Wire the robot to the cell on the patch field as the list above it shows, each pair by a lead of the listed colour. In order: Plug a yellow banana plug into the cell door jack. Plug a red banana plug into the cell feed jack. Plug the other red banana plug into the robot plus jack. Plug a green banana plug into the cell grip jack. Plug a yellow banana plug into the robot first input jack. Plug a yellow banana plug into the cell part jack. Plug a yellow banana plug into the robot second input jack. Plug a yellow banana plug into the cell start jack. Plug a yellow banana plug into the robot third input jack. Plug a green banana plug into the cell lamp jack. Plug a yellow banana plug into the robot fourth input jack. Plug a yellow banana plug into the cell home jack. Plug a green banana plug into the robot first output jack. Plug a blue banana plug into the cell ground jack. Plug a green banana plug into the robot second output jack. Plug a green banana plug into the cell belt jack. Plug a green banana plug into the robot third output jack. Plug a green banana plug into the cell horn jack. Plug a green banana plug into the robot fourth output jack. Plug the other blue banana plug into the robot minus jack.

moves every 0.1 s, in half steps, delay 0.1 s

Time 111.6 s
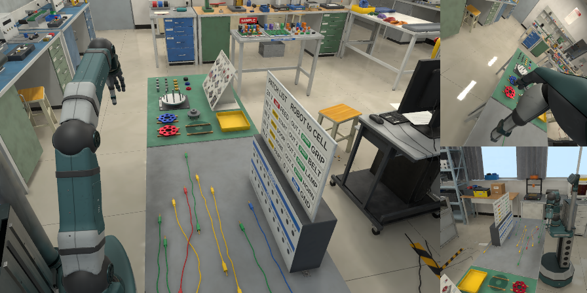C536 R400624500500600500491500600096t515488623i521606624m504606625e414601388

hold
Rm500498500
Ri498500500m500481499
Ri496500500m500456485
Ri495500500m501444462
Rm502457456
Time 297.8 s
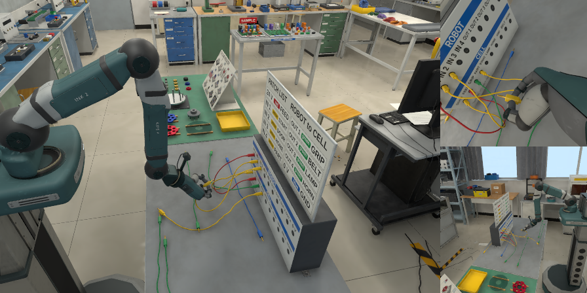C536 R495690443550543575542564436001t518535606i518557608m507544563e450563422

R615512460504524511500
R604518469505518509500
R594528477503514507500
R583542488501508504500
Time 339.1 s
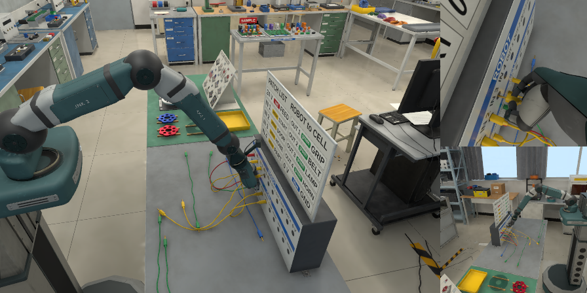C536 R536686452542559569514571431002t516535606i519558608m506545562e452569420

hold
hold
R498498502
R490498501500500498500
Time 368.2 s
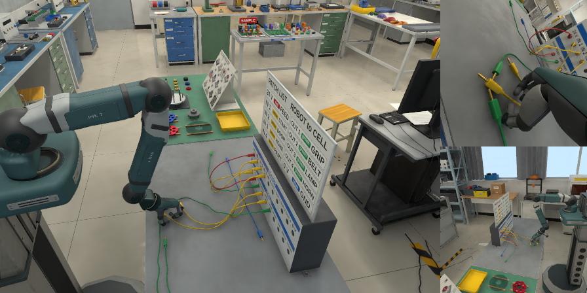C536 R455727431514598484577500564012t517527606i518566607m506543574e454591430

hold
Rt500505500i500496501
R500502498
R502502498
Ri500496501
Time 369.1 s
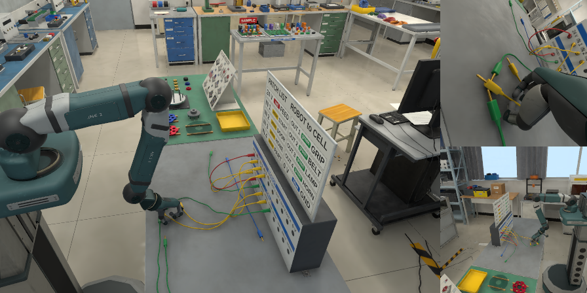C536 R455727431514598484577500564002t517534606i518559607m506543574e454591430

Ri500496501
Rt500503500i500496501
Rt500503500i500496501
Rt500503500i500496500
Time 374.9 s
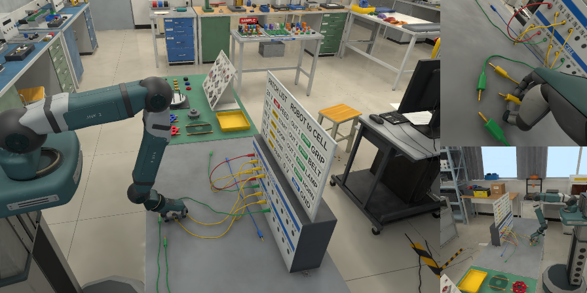C536 R457727433499600502594500535004t518532606i518559607m507543574e455589428

R500502502t501505498i501494498m500500497
R500502502504506501500i501495499m500500497
R500500500512518504500t500502499i500496499m500500497
R498502498521532505500t500501500i500497499m500500497
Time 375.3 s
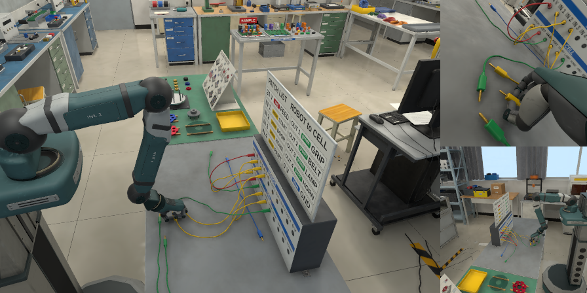C536 R457727433499600504595499532002t518534605i519558607m507543570e455590427

R498504498531542507500i500498499m500500497
R498504498536548505500t499499500i500499499
R499504496540548502500m500501500
R499504496543546498500m500500502
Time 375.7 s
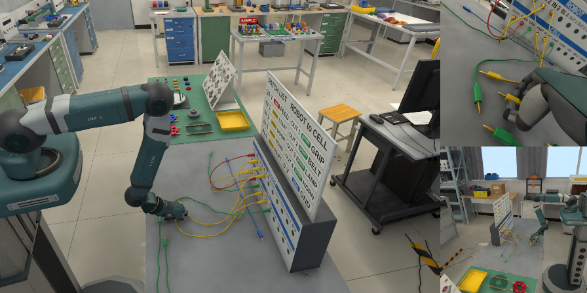C536 R457727434500597526600500503002t518533606i518558607m507543567e456595426

R496502497543544494500i500499500m500500503
R496504499546542493500
R498504498546538489500m500500502
R498504498542530488500
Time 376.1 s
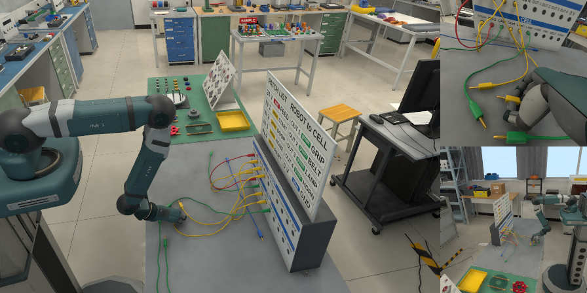C536 R457727435515584552596500473003t517533606i518558607m507543570e456606425

R498506498532522489500
R498506498521512493500
hold
R500504500
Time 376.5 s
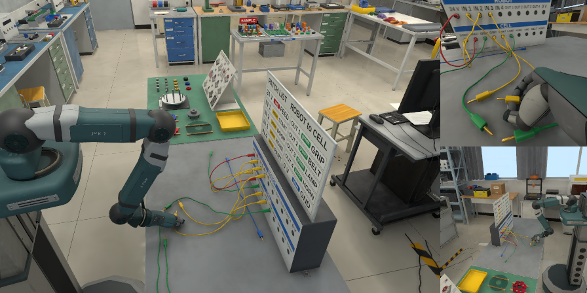C536 R457727435528571565592500460003t517533606i518558607m507543570e455614424

R500504500500500500500
hold
Rt501503500i501497499
R500502500t501506498i501493497m500500499
Rt501510496i502490495m500500497
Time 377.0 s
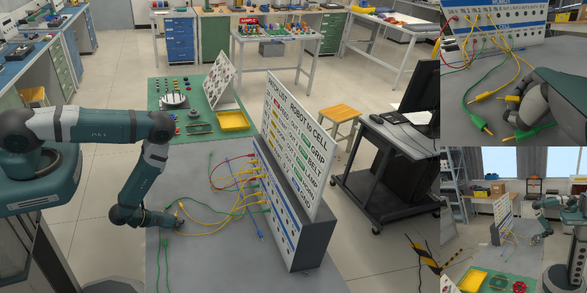C536 R457727435528571565592500460002t518533606i519558607m507543570e455614424

Rt501510495
Rt501511495i502490495m500500497
R500502500i502490495m500500497
hold
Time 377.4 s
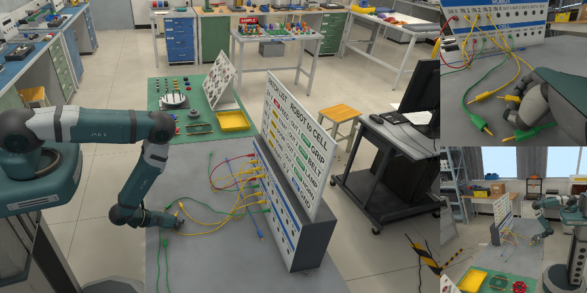C536 R457727435528571565592500460001t518534606i520557608m507543566e455614424

R502502500i501489495m500501497
R502500500
hold
R502490500502502500500
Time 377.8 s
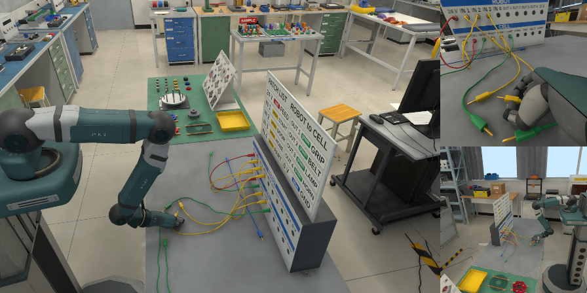C536 R457726435528571565592500460002t518534607i519557608m507544563e455614424

R500474500508506501500
R500456498514508502500
R498444498516512500500
R500446498516510500500
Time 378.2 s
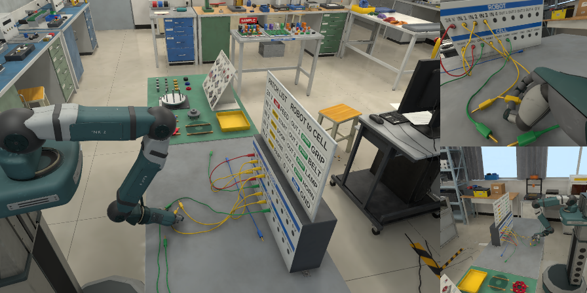C536 R457718435531566569589504455002t518534607i519557608m507544563e456609424

R500456500514508502500
R502472502510506501500
R500486502
hold
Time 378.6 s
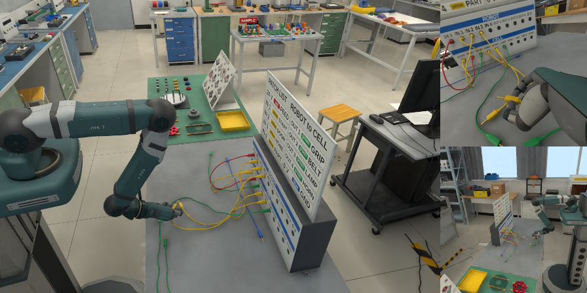C536 R457712435534561572587509452002t518534607i519557608m507544563e456604425

hold
hold
R524490500507508505500
R550476501514516512500
R578462503523524520500
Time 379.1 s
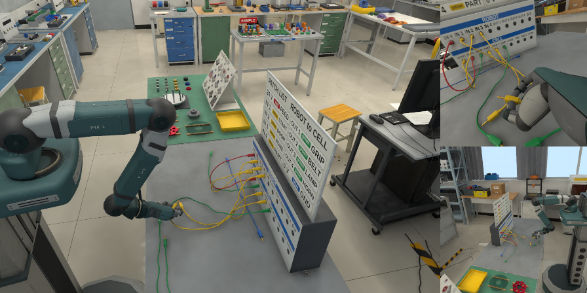C536 R460710435535559573585512449002t518534607i519557608m507544563e457599424

R594452504528532526500
R611442502530536529500
R619438499530538529500
R623440500530538527500
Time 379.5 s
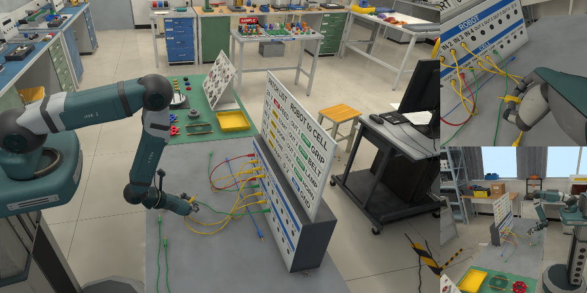C536 R481700436542551575568538437002t518534607i519557608m507544563e455576419

R625440500530540527500
R620442495528540526500
R614446493525538526500
R609462500519530521500
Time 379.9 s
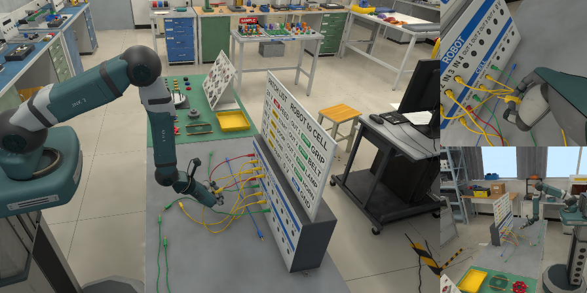C536 R506688437554544572540562433001t518534607i519556608m507544563e450561415

R608478510516524516500
R597500512508514511500
R581512510503508507500
R562516507
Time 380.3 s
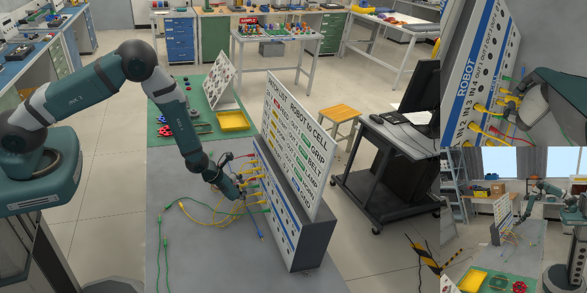C536 R527685439559543568523572434001t518534607i519556608m507544563e451564414

R544514506500500502500
R524508503
R512504502
hold
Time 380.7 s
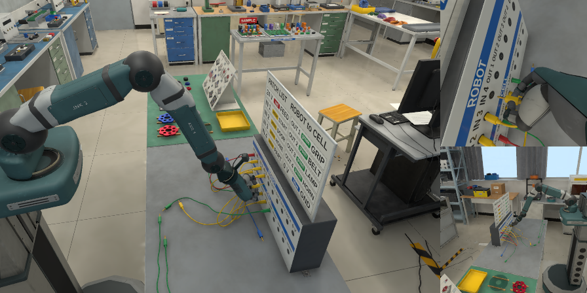C536 R535687440559544568522572434002t518534607i519556608m507544563e453568415

hold
hold
R504498503502502500500t501514492i503487491m500501499
R507496505504504501500t501515492i503486491
R509496505
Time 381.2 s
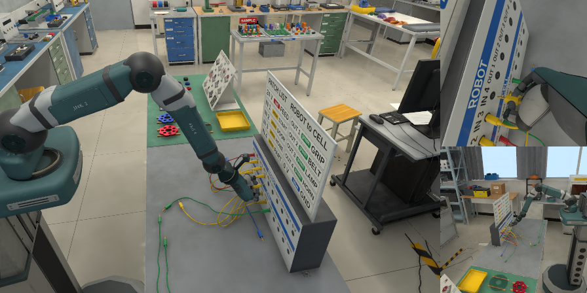C536 R536687440560543568522573435002t518534607i518557608m507545563e453569415

R508498503
R508502501
R508506501
R508506503
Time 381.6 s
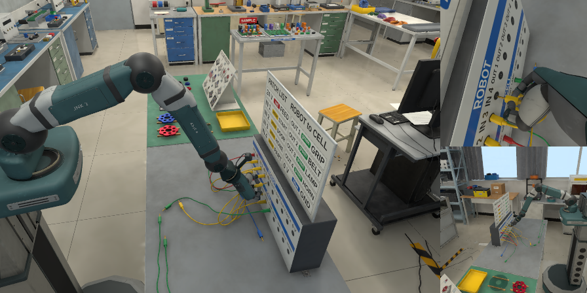C536 R537687441560543568521573435002t518534607i518557608m507545562e454570415

R506506503
R506506503
R506504503500500502500
R504498503499500508500
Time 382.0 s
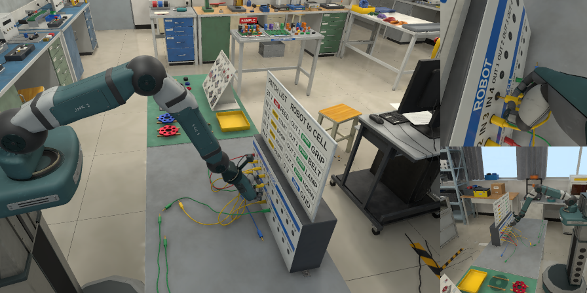C536 R539688442560543568521573435002t518534607i518557608m507545562e454571415

R504492501496500516500
R502490500495500521500
R502490498495500521500
R502490500495500519500
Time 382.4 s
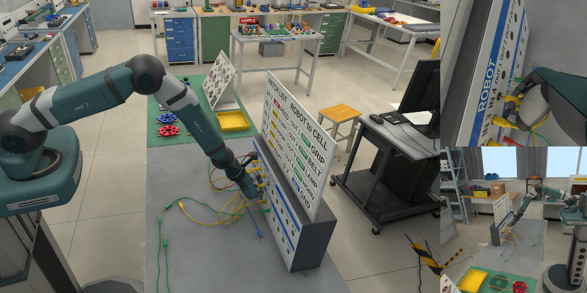C536 R539687442555551566512573433002t518534607i518557608m507545562e453569415

R504492501496500516500
R504494501499500510500
hold
R502498500
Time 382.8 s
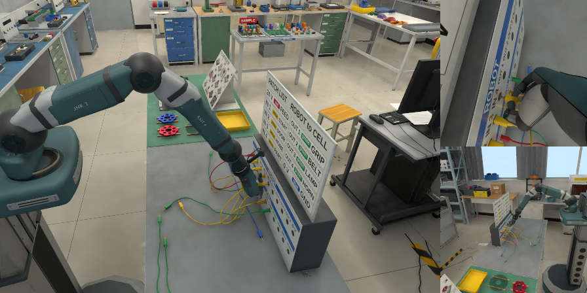C536 R539686442550557565505573432002t518534607i518557608m507545562e453569415

R502500500500500500500
Rt501517490i503485490
R508498501500498498500i503484489
R514496502t501518489
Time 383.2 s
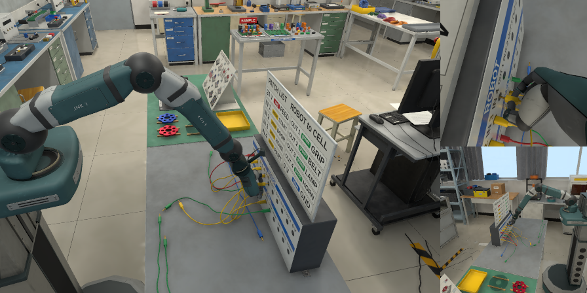C536 R539686442550557565505573432002t518534607i519557608m507545562e453569415

R516496502499498496500i503484489
R516496504
R517496507500498498500
R517496507
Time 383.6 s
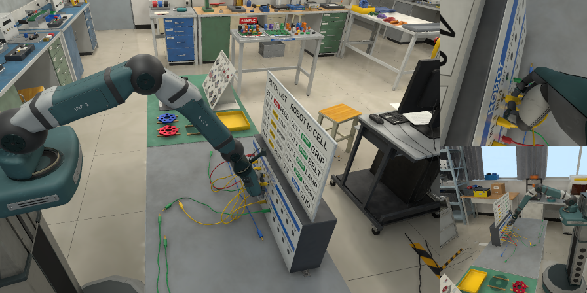C536 R541686442550557565507572431002t517535607i518557609m507545562e454570415

R520494503
R518496501
R516498500t505516491
R514500502
